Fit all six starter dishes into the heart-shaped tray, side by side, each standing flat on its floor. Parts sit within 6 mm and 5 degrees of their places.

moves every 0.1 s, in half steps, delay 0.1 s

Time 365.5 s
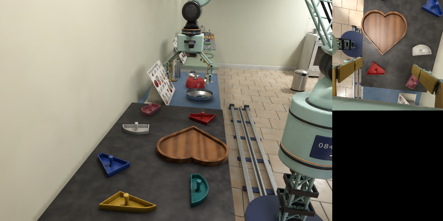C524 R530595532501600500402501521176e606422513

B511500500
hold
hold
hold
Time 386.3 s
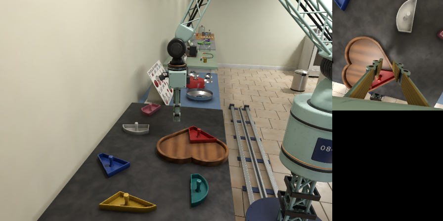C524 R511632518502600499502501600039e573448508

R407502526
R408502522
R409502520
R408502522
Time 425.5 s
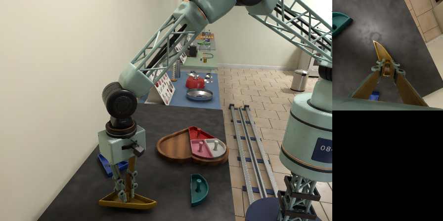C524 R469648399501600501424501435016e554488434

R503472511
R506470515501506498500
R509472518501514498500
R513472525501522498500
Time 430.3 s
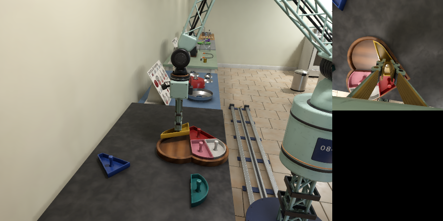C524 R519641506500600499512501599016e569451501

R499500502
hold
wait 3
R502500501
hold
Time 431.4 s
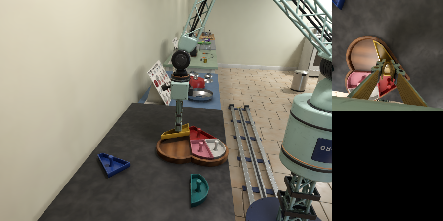C524 R519643507500600499512501599016e569452501

R500506500
R498508499
R500506500
R500506500
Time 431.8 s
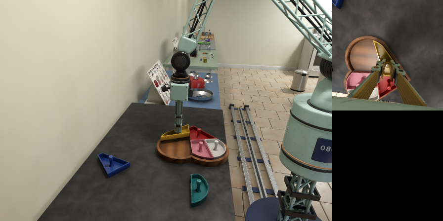C524 R519644507500600499512501599016e568453501

R500506500
R498508499
R498506499
R500506500
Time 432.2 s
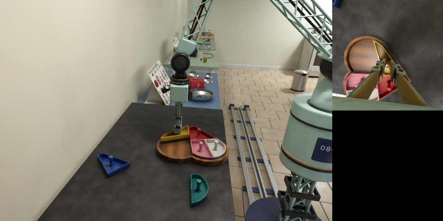C524 R518646507500600499512501599016e566454501

R502506501
R502506501
R500506500
R498504499
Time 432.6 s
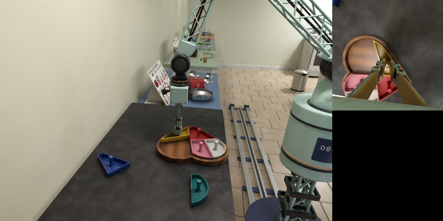C524 R519648507500600499512501599016e565455501

R498504499
hold
R500502500
R502502501
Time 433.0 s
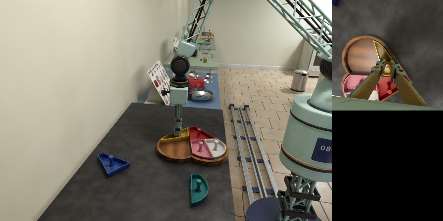C524 R518648506500600499512501599016e565456501

R502502501
R502502501
hold
R500502500
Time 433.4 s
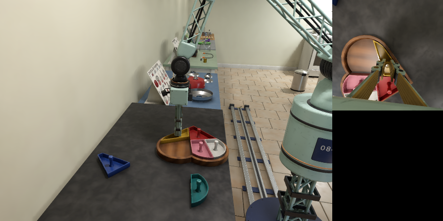C524 R519649507500600499512501599016e565456502

hold
hold
R501502503500498500500
R503500503
R503500503
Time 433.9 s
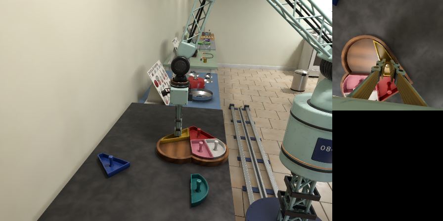C524 R519649507500600499512501599016e565456502

hold
hold
hold
R500500500500500500519
hold
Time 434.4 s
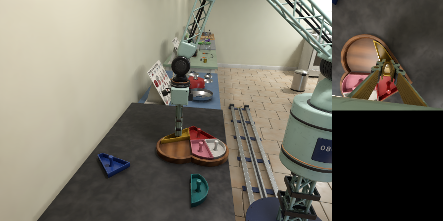C524 R519649507500600499512501599016e565456502

hold
hold
hold
hold
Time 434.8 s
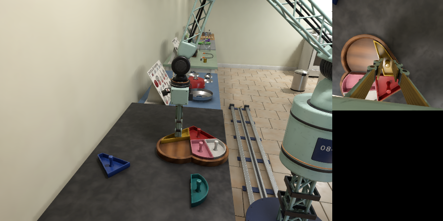C524 R519649507500600499512501599035e565456502

R500498500
R500490500
R500478500
R499466502
R499462502
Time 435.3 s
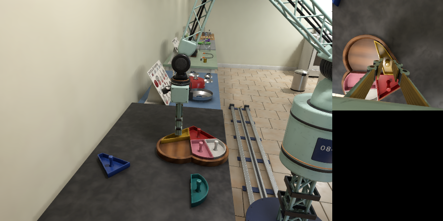C524 R519644507500600499512501599035e568453502

R500464500
R500472500
R499480502
R499490502
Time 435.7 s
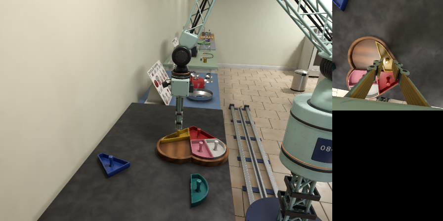C524 R519638508500600499511501599035e572448502

hold
hold
hold
R502496488
R504492474
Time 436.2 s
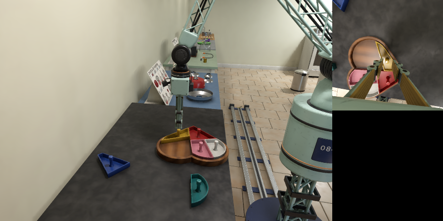C524 R519637507500600499512501599035e572448501

R506488458
R508488444500500500504
R512488426
R511488415
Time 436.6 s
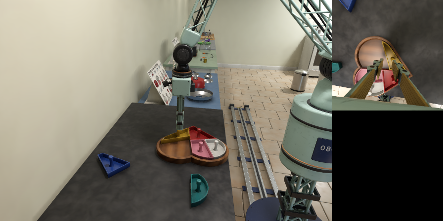C524 R521635497500600499512501599035e575445492

R512490411
R514492412
R513494410
R510494406
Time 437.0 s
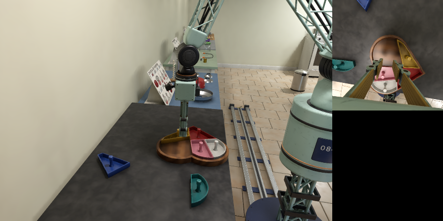C524 R523633477499600500512500599039e577443478

R513494410
R517494411
R521496412
R521500410
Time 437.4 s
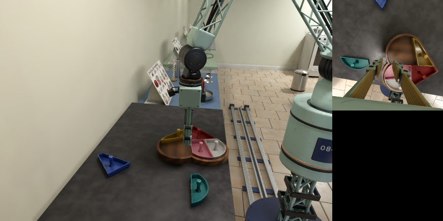C524 R527631457500600501512499599039e580442465

R519502411
R517504411496500499505
R516508408
R516510408
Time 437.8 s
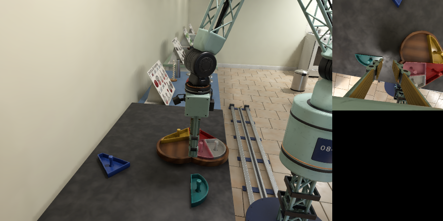C524 R531632437500600501512500599039e583444452

R514510420
R511512436496500499497
R507512454
R504512470
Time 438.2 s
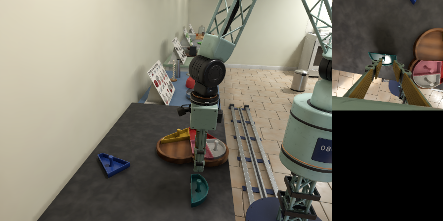C524 R533634422500600501512499599043e584446443

R502506486
R501502498
hold
hold
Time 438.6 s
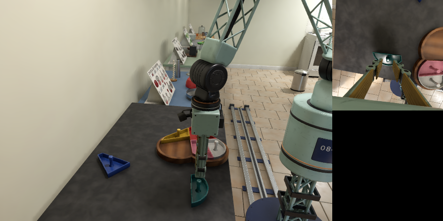C524 R534636418500600499512500599041e583447441

hold
hold
R498512499
R498526499500500500497
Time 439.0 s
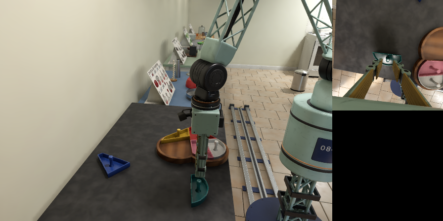C524 R534636418500600499512501599041e583448441

R500540500
R501548503499500502495
R501548503
R502546501
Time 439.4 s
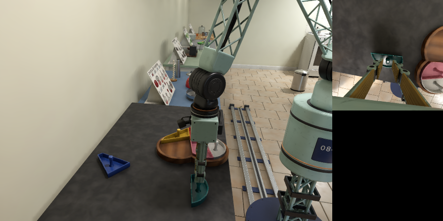C524 R534645418500600499512501599036e577454438

R500538500
R500528500
R500514500
R500504500500500500503
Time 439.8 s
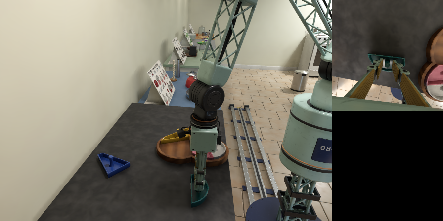C524 R534653418500600499512501599036e574459437

hold
R500500500500500500464
hold
hold
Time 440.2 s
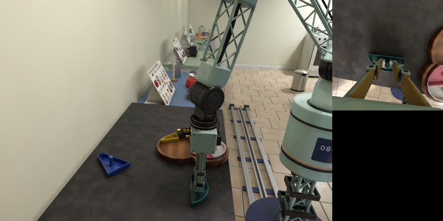C524 R534653418500600499512501599039e574459437

hold
hold
hold
hold
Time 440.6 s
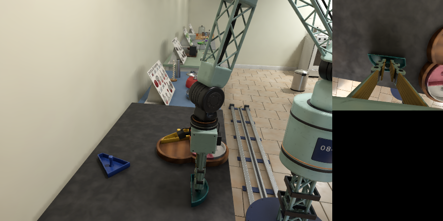C524 R534653418500600499512501599016e574459437

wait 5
R498496499
R498494499
R498490499
R498486499
R499486502
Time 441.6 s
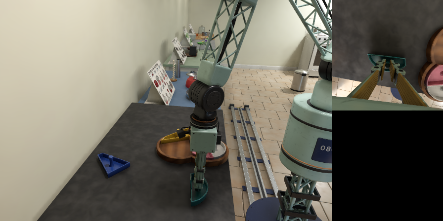C524 R533651418500600499512501599016e574458437

R499486502
R500484500
R503480499
R499478502500506500500
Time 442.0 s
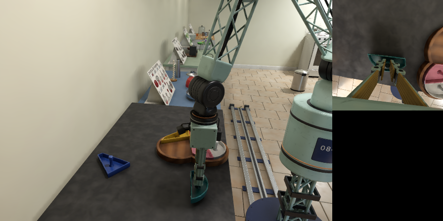C524 R533648418500600499512501599016e576456438

R496474505500512500500
R495468509500520500500
R494466513501528498500
R493468521501532498500
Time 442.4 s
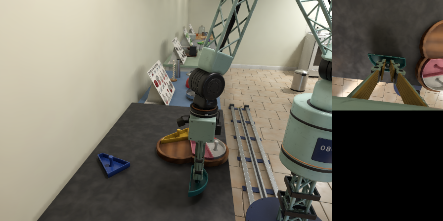C524 R533641420500600499527501596016e579450441

R491472528500534500500
R489474534502534501500
R486476537502534501500
R486480537503536499500
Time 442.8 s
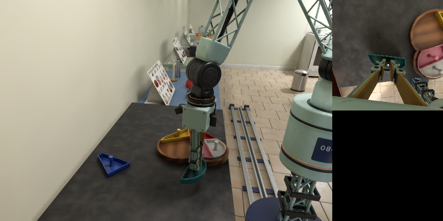C524 R530635427500600499551501586016e581446447

R485484539500536500500
R485490539500534500500
R482492541502534501500
R481494538502536501500
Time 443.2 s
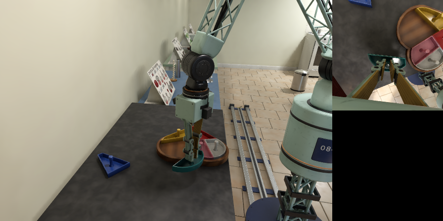C524 R527633436500600499573501568016e580445454

R483494539502536501500
R484494541502534501500
R484494541502534501500
R487494540502536501500
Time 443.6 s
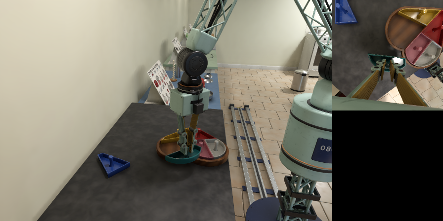C524 R523631444500600499589501546016e579445460

R489494539502536501500
R489496541502534501500
R486500542500534500500
R484502541500536500500
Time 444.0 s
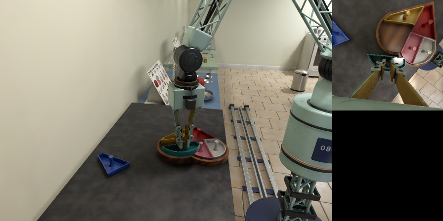C524 R520631453500600500598501520016e578444466

R486502542502536501500
R486502542502534501500
R484504541502534501500
R484506541502534501500
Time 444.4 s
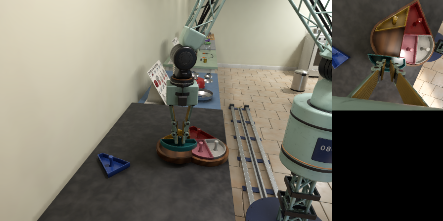C524 R517632461500600500600500496016e576445471

R486510542502534501500
R488514536502530501500
R489520528501524503500
R494522519
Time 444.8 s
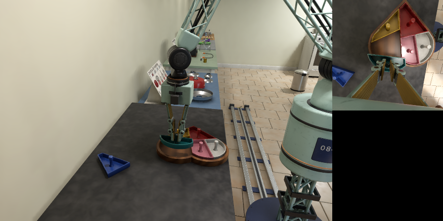C524 R514635470500600500595500469016e572448477

R498522514502502501500
R497522508
R497520503
R500514500
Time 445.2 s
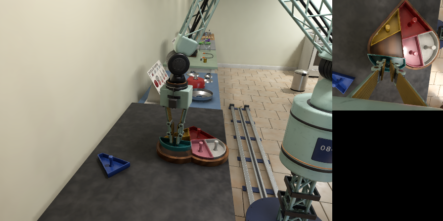C524 R513640472500600501595500468016e568452478

R500510500
hold
hold
hold
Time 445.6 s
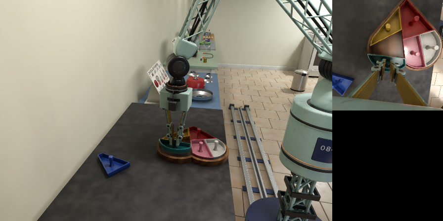C524 R513642472499600501595501469016e568453478

hold
hold
R501500498500502500500
R502500494
R502500494
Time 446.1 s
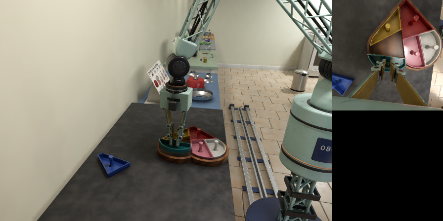C524 R513642472499600501595501468016e568453478

R501500498
R500502500
R500504500
R500504500
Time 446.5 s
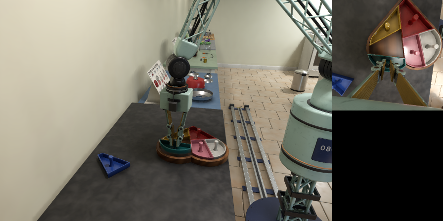C524 R513643471500600501595501468016e567453477

R500506500
R500506500
R500506500
R500506500
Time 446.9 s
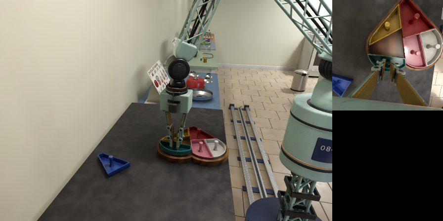C524 R513644471500600501595501468016e567454477

R500506500
R502506501
R503506499
R500506500
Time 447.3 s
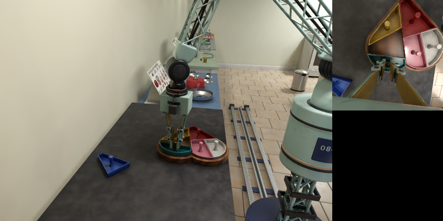C524 R513646471499600501595501468016e565455477

R500508500
R500508500
R500506500
R499504502
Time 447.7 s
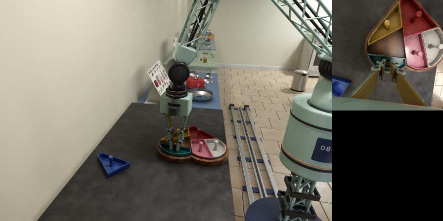C524 R513647471500600501595501468016e564457477

R499504502
R500504500
hold
R501500498
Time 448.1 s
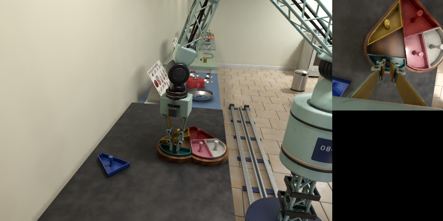C524 R513648471499600501595501468016e564457477

R500502500
hold
hold
R500502500
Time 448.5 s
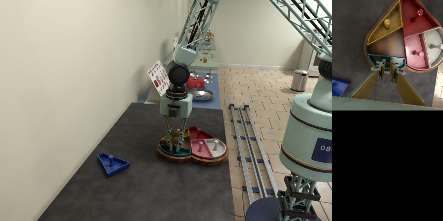C524 R513649471499600501595501468016e564458477

hold
hold
R500500500
hold
hold
hold
R500500500500500500519
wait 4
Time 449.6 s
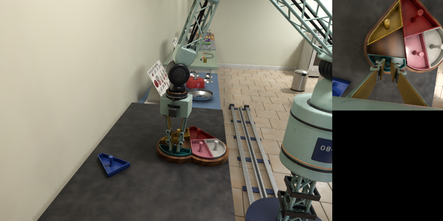C524 R513649471499600501595501468034e564458477

hold
R500498500
R498490499
R497480501
R500468500
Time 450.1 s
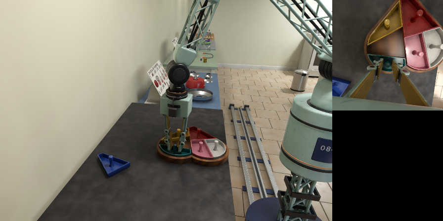C524 R513647471499600501595501468035e565456477

R500462500
R501462498
R501468498
R502480501
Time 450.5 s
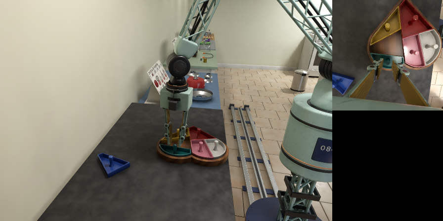C524 R513639471499600501595501468035e570451477

R502488501
hold
hold
hold
